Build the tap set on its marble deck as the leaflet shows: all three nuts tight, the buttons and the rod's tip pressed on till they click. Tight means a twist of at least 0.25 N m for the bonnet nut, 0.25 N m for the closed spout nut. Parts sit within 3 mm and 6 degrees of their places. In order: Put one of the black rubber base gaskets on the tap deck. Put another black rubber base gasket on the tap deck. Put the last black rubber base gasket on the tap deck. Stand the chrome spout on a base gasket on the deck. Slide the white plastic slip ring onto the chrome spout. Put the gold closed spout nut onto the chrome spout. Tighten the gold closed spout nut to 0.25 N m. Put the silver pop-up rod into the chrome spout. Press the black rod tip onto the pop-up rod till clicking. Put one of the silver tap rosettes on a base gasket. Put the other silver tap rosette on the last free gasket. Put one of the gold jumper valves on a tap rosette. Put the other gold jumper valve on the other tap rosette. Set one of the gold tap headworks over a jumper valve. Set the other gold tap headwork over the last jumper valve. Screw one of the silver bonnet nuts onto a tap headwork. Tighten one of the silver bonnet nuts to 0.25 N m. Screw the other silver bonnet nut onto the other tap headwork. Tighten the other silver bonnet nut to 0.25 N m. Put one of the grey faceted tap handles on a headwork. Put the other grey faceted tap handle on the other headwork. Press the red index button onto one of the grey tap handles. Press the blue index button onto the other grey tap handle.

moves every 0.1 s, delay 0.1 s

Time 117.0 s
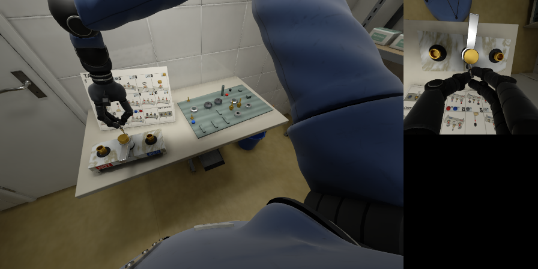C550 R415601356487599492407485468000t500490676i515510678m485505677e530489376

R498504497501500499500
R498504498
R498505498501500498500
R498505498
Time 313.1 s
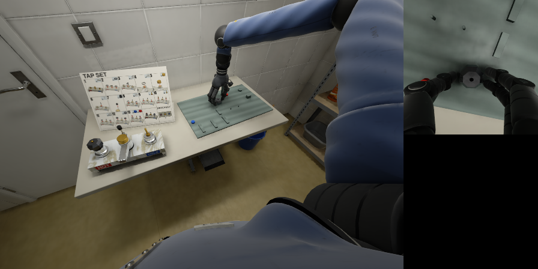C550 R528637442498600499423498437059t500459676i515540678m485540678e607513376

Rm500495500
Rt500505500i500495500m500495500
Rt500505500i500495500m500495500
Rt500501500i500495500m500495500
Rt500503499i500498499m500497499
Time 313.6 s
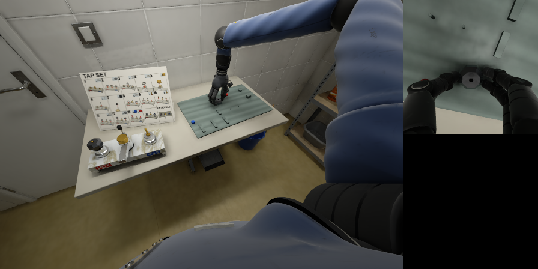C550 R528637442498600499423498437048t500464677i515535678m485535678e607514377

Rt500509498i500494498m500494498
Rt500515496i500491497m500490497
Rt500515496i500490498
Rt500515496i500489498m500489498
R499497499
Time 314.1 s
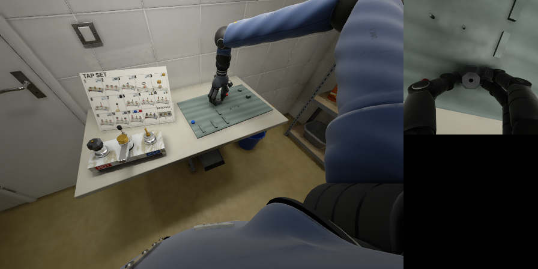C550 R528637442498600499423498437045t500465676i515533678m485533678e607514377

R499495499
R499490499
R498486497
R490485489
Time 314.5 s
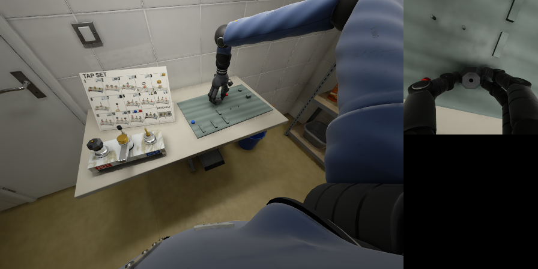C550 R528635442498600499423498437045t500466676i515533678m485533678e607513376

R480486479
R469485469
R462483462e487490502
R458481458e484487502
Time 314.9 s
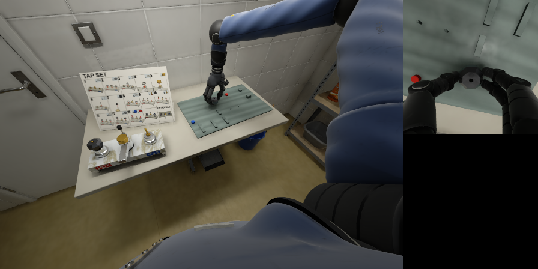C550 R519630433498600499423498437045t500466676i515533678m485533678e606511376

R456480456499499500500e482489503
R455479455e480491504
R455480455e477490505
R455480455499499500500e475489505
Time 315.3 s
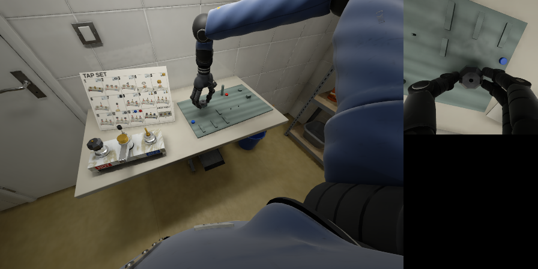C550 R501622415499600500423499436045t500466676i515533678m485533678e599505377

R454480454e472490505
R455480455e471489504
R455480456499499501500e469488503
R454479455e465481500
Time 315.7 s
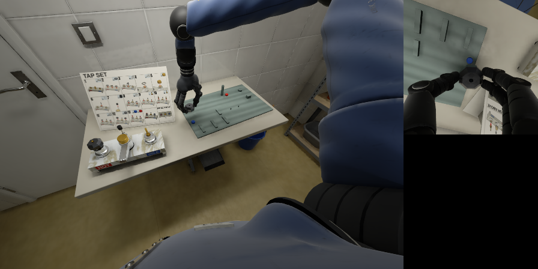C550 R483615397499600499424499435045t500466676i515533678m485533678e587499379

R455480455499499500500e460472495
R456480455e459474494
R455480455e461482496
R455480455499499501500e461488497
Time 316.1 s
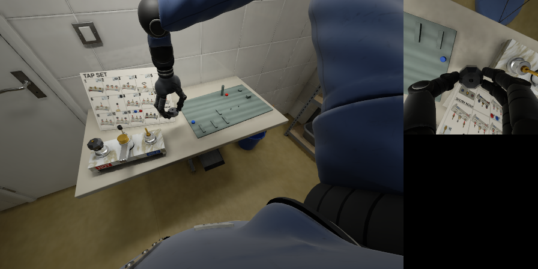C550 R465607379499600499424499435045t500466676i515533678m485533678e570488377

R457482456e461489496
R460486459
R465490465
R474495474
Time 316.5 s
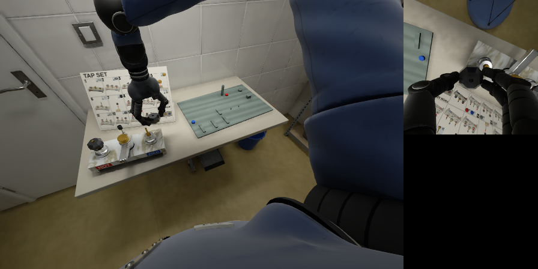C550 R448600362499600499425499434045t500466676i515533678m485533678e553482375

R481498481
R490500490
R496499495
hold
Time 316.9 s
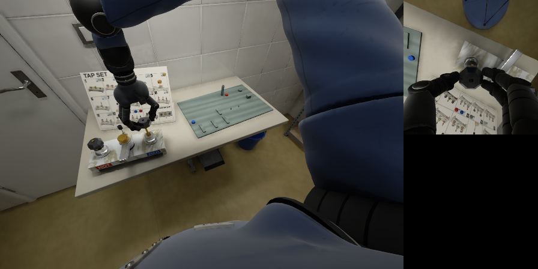C550 R441600355499600499425498434045t500466676i515533678m485533678e544482375

hold
hold
R499501498
R499503497
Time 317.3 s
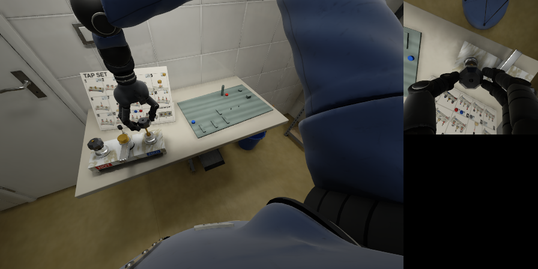C550 R441600355498600499425498434045t500466676i515533678m485533678e544483375

R499505496
R500504496
R500504497
R499504498
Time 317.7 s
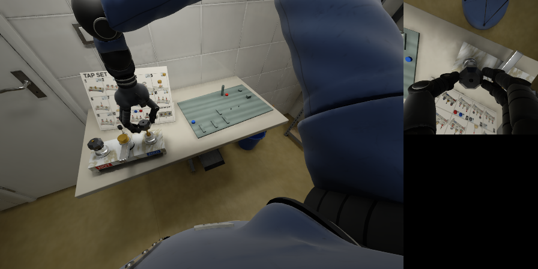C550 R441602354498600499425498434045t500466676i515533678m485533678e544484375

R499505498
R499505499e499502501
R499505499
R500505498
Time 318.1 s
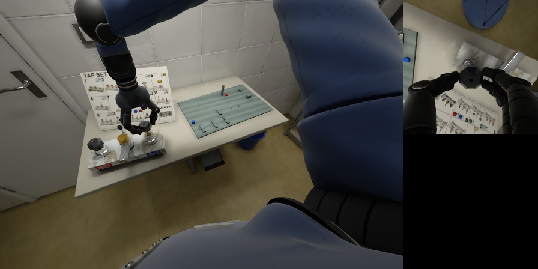C550 R441605354498600499425498434045t500466676i515533678m485533678e543485376

R500505498
R500505499
R500505498500499500500
R500505498
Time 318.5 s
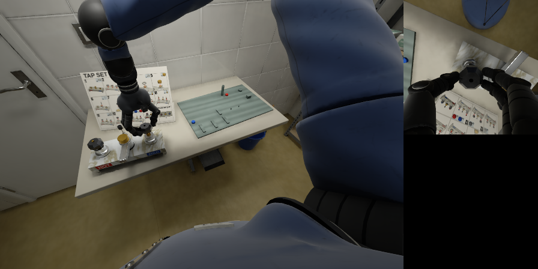C550 R441607354498600499425498434045t500466676i515533678m485533678e543486376

R500505498
R500505498
R500505498
R500505498
